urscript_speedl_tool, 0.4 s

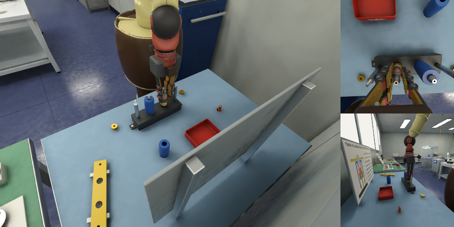R -5 464 478, 0 100 0, -82 0 -57, 20. Camera 1377, 3 76 64, 100 -4 0

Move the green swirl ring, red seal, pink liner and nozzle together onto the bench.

speedl(in_tool([0.001, 0.003, -0.021, 0.00, 0.00, 0.00]), a=5)
rq_move(222)
